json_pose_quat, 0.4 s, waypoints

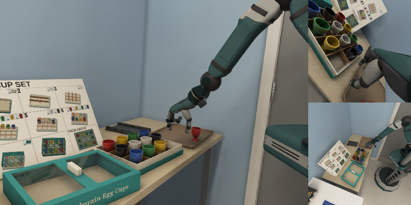R 419 388 93, 16 -9 -98, 49 87 0, 36, tips 15 12 124, 15 81 126, 7 44 74. Base. Camera -521 615 354, 98 -13 -16, -12 -99 6
{"arm": {"position": [0.419, 0.388, 0.093], "rotation": [0.090, 0.254, 0.963, -0.021], "gripper": 0.036, "thumb": [0.015, 0.012, 0.124], "index": [0.015, 0.081, 0.126], "middle": [0.007, 0.044, 0.074]}, "base": [0.000, 0.000, 0.000]}

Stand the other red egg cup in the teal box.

{"arm": {"position": [0.543, 0.272, 0.094], "rotation": [0.097, 0.385, 0.917, -0.041], "gripper": 0.035, "index": [0.014, 0.082, 0.125], "middle": [0.007, 0.043, 0.073]}}
